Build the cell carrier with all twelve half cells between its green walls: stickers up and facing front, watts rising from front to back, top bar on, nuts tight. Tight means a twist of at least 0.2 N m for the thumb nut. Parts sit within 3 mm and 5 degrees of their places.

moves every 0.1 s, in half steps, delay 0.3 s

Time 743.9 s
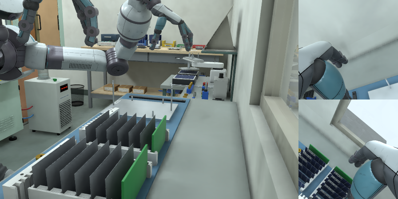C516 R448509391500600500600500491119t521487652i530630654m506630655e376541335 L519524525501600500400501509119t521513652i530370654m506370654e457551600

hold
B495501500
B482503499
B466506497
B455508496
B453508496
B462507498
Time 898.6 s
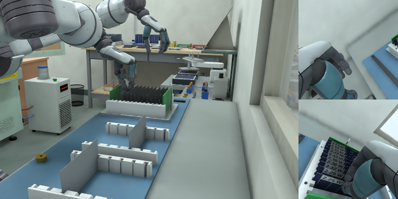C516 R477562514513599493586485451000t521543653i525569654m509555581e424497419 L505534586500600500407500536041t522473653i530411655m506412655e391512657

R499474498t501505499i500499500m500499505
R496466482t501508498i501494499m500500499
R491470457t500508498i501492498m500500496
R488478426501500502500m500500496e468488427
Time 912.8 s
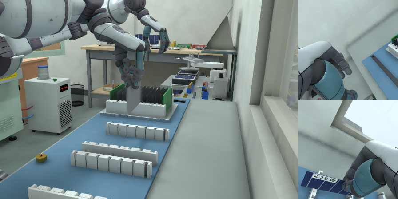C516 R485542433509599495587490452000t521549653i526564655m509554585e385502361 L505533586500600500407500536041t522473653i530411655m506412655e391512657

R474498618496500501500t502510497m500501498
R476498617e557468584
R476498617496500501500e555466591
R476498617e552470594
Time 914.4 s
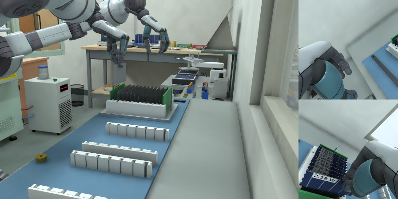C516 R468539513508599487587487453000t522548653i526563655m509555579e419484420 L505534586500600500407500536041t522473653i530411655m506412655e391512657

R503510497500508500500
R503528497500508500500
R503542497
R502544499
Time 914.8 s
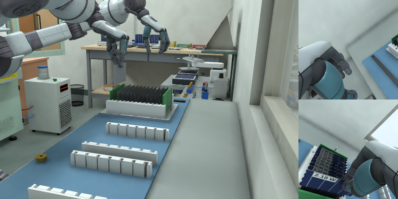C516 R468539513508599487587487453000t522549653i526565655m509556578e419484420 L505534586500600500407500536041t522473653i530411655m506412655e391512657

R500534500
R500528500
R501524502
R501520504
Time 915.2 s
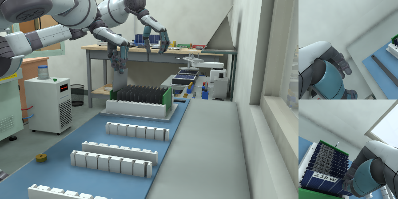C516 R469546512507599487585487450000t522549653i526565655m509556578e420487421 L506534586500600500407500536041t522473653i530411655m506412655e391512657

R500516506t503510497
R501516502501500502500e501500504
R501520497503500503500e501506497
R501526491510502503500
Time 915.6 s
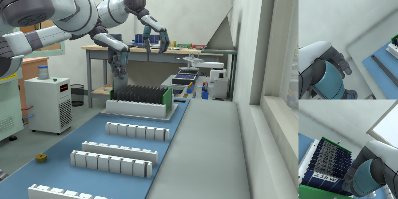C516 R469551512507599487585487450000t522549653i526565655m509556578e422490421 L505534586500600500407500536041t522473653i530411655m506412655e391512657

R502534487512502504500
R504524488510500503500
hold
hold
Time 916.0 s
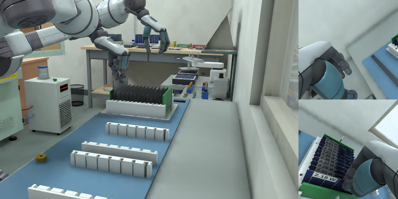C516 R469555513506599488586489449000t522550653i526565655m509556578e422491420 L505534586500600500407500536041t522473653i530411655m506412655e391512657

R499498503
hold
R499502498502500499500t501505499i500495499
R499508496504500499500t499500500i500499500
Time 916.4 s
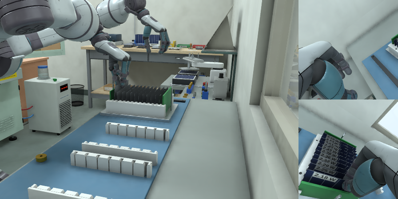C516 R470559511505600493586493449000t522550653i526565655m509556578e422494417 L506534585500600500407500536041t522473653i530411655m506412655e391512657

R498510494506500498500t500499500i500501500
R499510496
R499506498t501499500i500501500
R502504499i500501500
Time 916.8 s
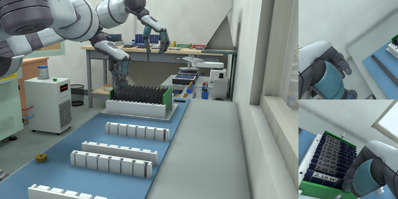C516 R470559511505600495585493449000t521549653i525566655m509556578e422495416 L506534586500600500407500536041t522473653i530411655m506412655e391512657

Rt501495500i500506500m500500501
Rt500494500i499509500m500499506
Ri499508499m500499507
Rt499495500i498505499m500500507
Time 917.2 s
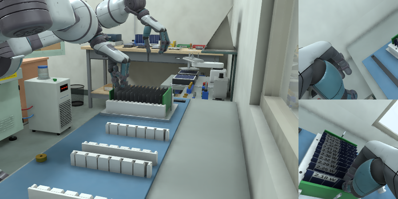C516 R470560510506600496585493449000t522547653i525567655m509556578e422496414 L505534586500600500407500536041t522473653i530411655m506412655e391512657

Rt499494501i499499500m500500504
Rt499494501m500500503
Rt499494501m500500503 Lt499504501i499494501m500505497
Rt499494501m500500503 Lt499517502i497481502m501521484
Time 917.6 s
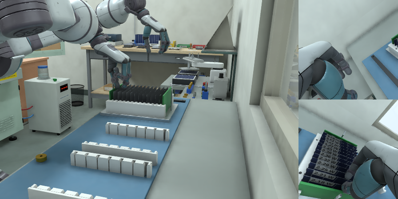C516 R470560510506600496585493448000t522545653i525575655m509555584e422496414 L506534586500600500407500536041t522473653i530411655m506412655e391512657

Rt499493501i500499500m500500503 Lt500526501i494468500m502532461
Rm500499503 Lt500534498i493469497m502525451
Rt498493502 Lt501525497m502509463
Li498491497m501503483
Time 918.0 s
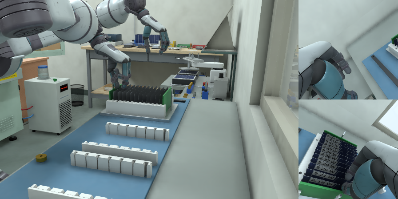C516 R470560510506600496585493448000t522544652i524573655m509555589e422496414 L506534586500600500407500536046t521479654i529403656m506421649e391512657

Rm500500501 Lm500502492
Lt500502499m500501494
R498502501t499492502i500501500 L500502500500498500500t500499500i500507502
R499490496 L500508494500492500500t500496501i500511502
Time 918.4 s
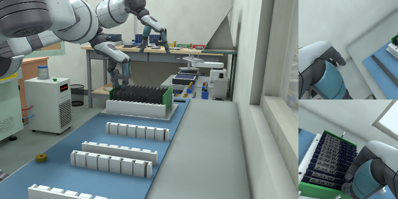C516 R470560510506600496585493448000t522543653i524573655m509554592e422496414 L506534586500600500407500536083t522512652i522372653m509445599e391512657

R498478488t498491502 L500520487500480500500t499492501i499513501
R492472460500498500500 L500536477500464500500t499490501i499511500
R490472429500496500500t500499500 L501550466500450500500t500489500i500510500
R488476400501494502500t501506499 L503560454502440499500t500490500i500510500e528486477
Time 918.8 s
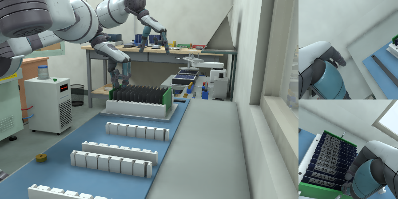C516 R470560510506600496585493448001t522543653i524573655m509554593e422496414 L506534586500600500406500535082t522512652i522375654m508446593e391512657

R488478388501494502500t501507499 L503564450502434499500t500490500i500511494
R486480384501494502500 L503566450502430499500t500490500i501511489
R486480388501494502500 L502570453502430499500t500490496i502509484
R486480388501492502500e423510396 L502570453502430499500t501489489i503508486e566490436
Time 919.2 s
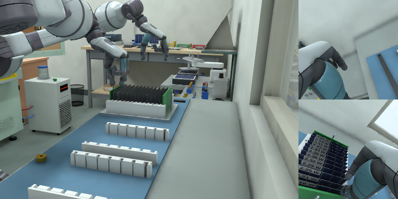C516 R468554498506600496587493451007t521537654i524574655m509554593e416494402 L506543580500600499400500503059t521498653i521392655m509446593e394512655

R486480388501492502500e416512400 L504570452502430499500t502490483i502508492e571488430
R485478386501494504500e413516405 L503568450502430499500t502492484i501509497e576492420
R485478386501494504500e411522411 L502568451503430501500t501492491i500504500e578502415
R487480386501494502500e409526416 L503566454503430501500t500491496i500504500e575508412
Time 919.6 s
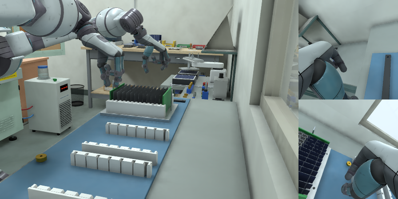C516 R465550476505600497589494455002t521542654i524574655m509554593e402496380 L506557570500600499410500456037t522484649i524407638m509446593e405510646

R487480386501494502500e407530423 L504562458503432501500t500500502i500501500e573514413
R485478386501494502500e407532429 L502554463503440501500t500498501i501506498m500500498e559510420
R486478388501494502500e412544436 L502548470503450501500t500503499i500501500m500500501e546494431
R484480389500492500500e418556442 L501540478501470502500t500498498m500500501e526492448
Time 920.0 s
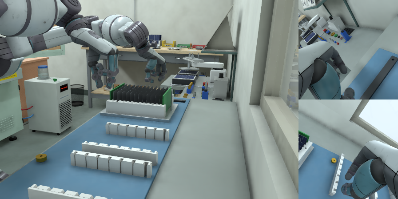C516 R462546453503600498591496459002t521542654i524574655m509554593e384500361 L507570561501600499441499420022t524473634i525414635m509446593e419510630

R485480386501494502500 L501536485501488502500t500495499e516502473
R485480386501494502500 L500522494t501495499i501503499m500500499
R486478388501494502500 L499510498t500499500i500499500m500499500
R486478388499492503500 Lt500499500i500499500m500499500
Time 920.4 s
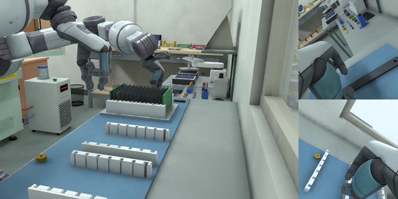C516 R459542430502600499593497464002t521542654i524574655m509554593e366509348 L507580554501600499471500404021t524473633i526417635m509446593e428510617

R486480388499494503500 Lm500500501
R487480392500494500500
R487484398500494500500 Lt500499500
R488486419
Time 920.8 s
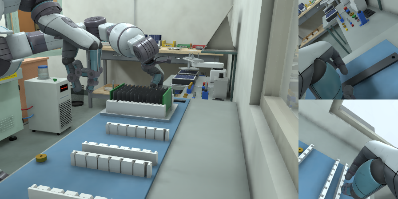C516 R456538407501600500595499468002t521542654i524574655m509554593e349517340 L507583554500600499472500404017t524469633i526417635m509445593e429511616

R493490445501498502500
R498494471
hold
R500500500
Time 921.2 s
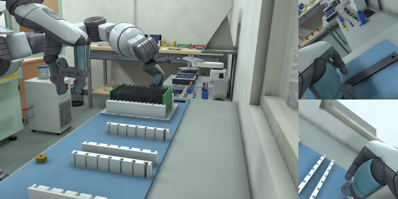C516 R453535387501600500596500472002t521542654i524574655m509554593e337522336 L507583553500600499472500404016t524467633i526416635m509446593e429511616

hold
hold
L500510500
L498522501
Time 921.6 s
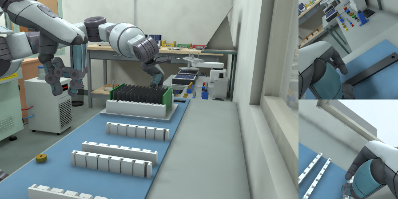C516 R453534384500600500596500473002t521542654i524574655m509554593e336523336 L507583554500600499472500404016t524467633i526416635m509446593e429511616

L499532503
L499528503499498498500
L498518501
hold
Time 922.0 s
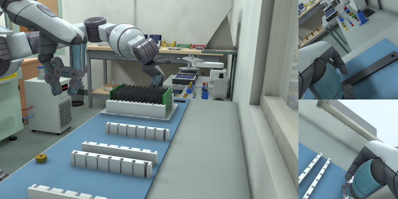C516 R453534384500600500596500473002t521542654i524574655m509554593e336523336 L507585554500600500472500404016t524467633i526416635m509446593e430513616

Li500500501
hold
Li499500502
Lt500497500i500502501
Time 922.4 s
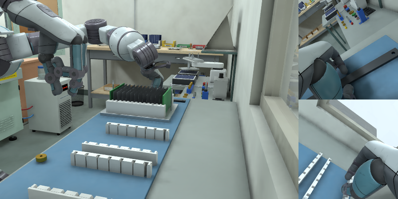C516 R453534384500600500596500473002t521542654i524574655m509554593e336523336 L507588554501600499473500404016t524467633i526417634m509446593e430514616

Lt500495500i500504501
hold
Li500504501
L499502498i501504501
L499496498t500504500i501504501
L499486498i501505500
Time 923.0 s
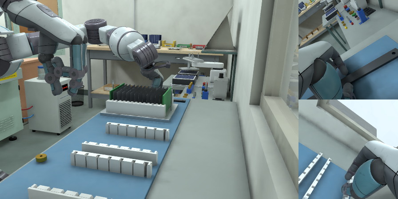C516 R453534384500600500596500473002t521542654i524574655m509554593e336523336 L507588554501600499473500404010t524463633i526419635m509446593e430514617

L500478500i500505500e499484496
L500472500t500498499i500502499m500500499
L500468500t500492497i500505497m500500496
L500472500t501487496i502508495m500501496
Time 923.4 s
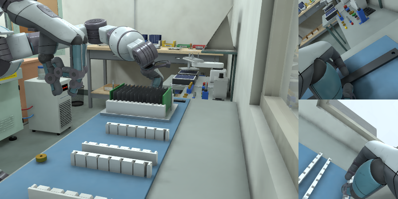C516 R453534384500600500596500472002t521542654i524574655m509554593e336523336 L507587554501600499473500404010t524465633i527424636m509446593e430514617

Lt500500501i500500501m500500501
Lt500501503i500500503
Lt499500502i499501503
Lt500496501i500504501
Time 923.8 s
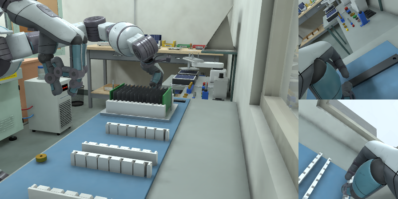C516 R453534384500600500596500473002t521542654i524574655m509554593e336523336 L507582554501600499473499404000t525458631i528430632m509446590e429511617

Lt500494500i501505500
Lt500499500i500496500
L500506500t500504500i499491500
L500514500502502499500t500508500i498488500
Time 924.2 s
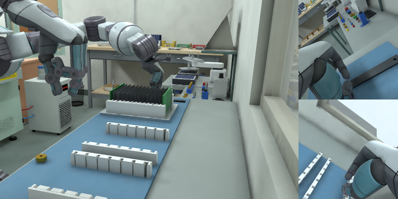C516 R453534384500600500596500473002t521542654i524574655m509554593e336523336 L507581554501600499473499404000t524457633i527432635m509446593e429511617

Lt500510500i498488500
L500506500t500508500
hold
hold
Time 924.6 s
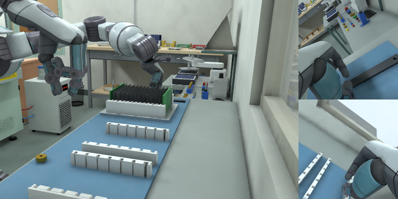C516 R453534384500600500596500473002t521542654i524574655m509554593e336523336 L507582554501600499473500404002t524458633i527426635m509446593e429511617

hold
L500512500
L498524501
L498532501
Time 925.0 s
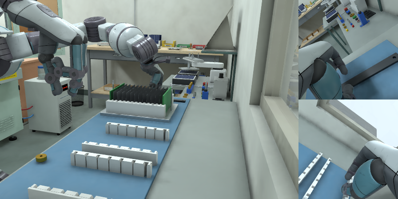C516 R453534384500600500596500473002t521542654i524574655m509554593e336523336 L507583554501600500472500404016t524467633i525417635m509446593e429512617

L500528500e503506497
L500518500498500501500
hold
hold
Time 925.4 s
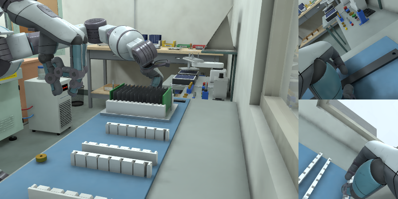C516 R453534384500600500596500473002t521542654i524574655m509554593e336523336 L507588554501600500472500404016t524467633i525416635m509446593e429514617

hold
Lt500497500i500502501
Lt500495500i501504501
hold
Li501504501
Lt500503500i500504501
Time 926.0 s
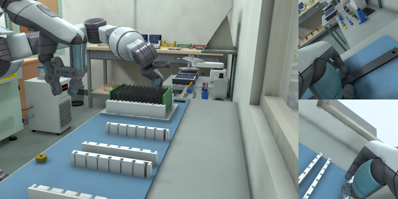C516 R453534384500600500596500473002t521542654i524574655m509554593e336523336 L507588554501600500472500404015t524466633i526417634m509446593e429514617

Li500504501
Li500504501
Li500504501
Li500505501
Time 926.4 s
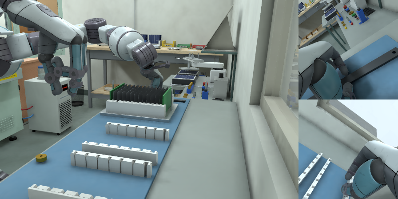C516 R452534384500600500596500473002t521542654i524574655m509554593e336523336 L507588554501600500472500404010t524463633i527420635m509446593e429514617

hold
Li500500501
Lt500497499i500502499m500500499
Lt500493497i501505497m500500496
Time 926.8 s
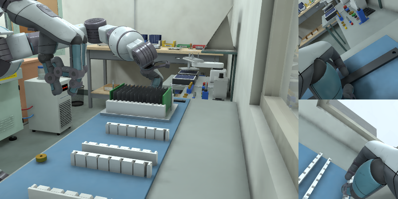C516 R452534384500600500596500473002t521542654i524574655m509554593e336523336 L507588554501600500472500404011t524466633i526424635m509446593e429513617

Lt501488496i502510495
Li502509496m500500496
Lt501490497i502510497m500500496
Li502511496m500500496
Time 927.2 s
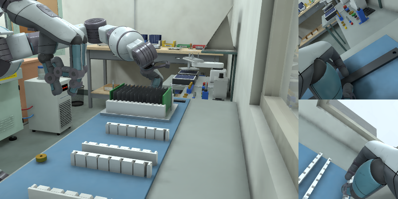C516 R453534384500600500596500473002t521542654i524574655m509554593e336523336 L507589554501600499472500404007t524463632i527426634m509445591e429514617

Lm500500496
L502502499m500500496
L502494499
L502486499m500500496
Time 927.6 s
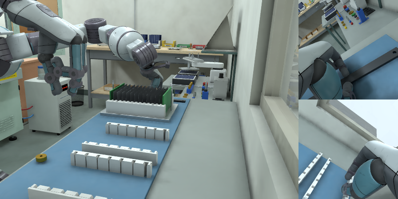C516 R452534384500600500596500473002t521542654i524574655m509554593e336523336 L507588554501600499472500404005t525462632i528427634m509445586e429514617

L502476499
L500470500
L500466500t501490496m500499499
L500472500
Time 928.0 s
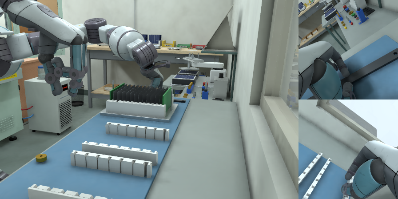C516 R453534384500600500596500473002t521542654i524574655m509554593e336523336 L507588554501600499472500404005t525462633i528427635m509445582e429513617

hold
hold
hold
hold
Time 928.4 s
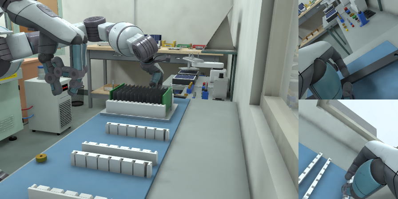C516 R453534384500600500596500473002t521542654i524574655m509554593e336523336 L507582554501600499472500404006t524462633i528427635m509444579e429511617

L500482500
L499464498e496474495
L497436492e492440484
L491420482e492432477
L480416456502498499500t502488495i502512494e499442466
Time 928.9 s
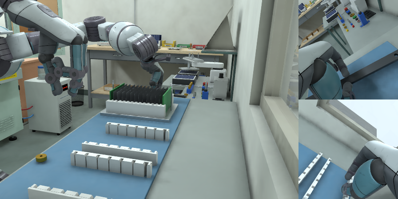C516 R453534384500600500596500473002t521542654i524574655m509554593e336523336 L507581554501600499472500404006t524462633i528427635m509444579e429511617

L470430432e507460459
L465450413499498498500e514468449
L461464403499498498500e515470442
L458472398e511452428
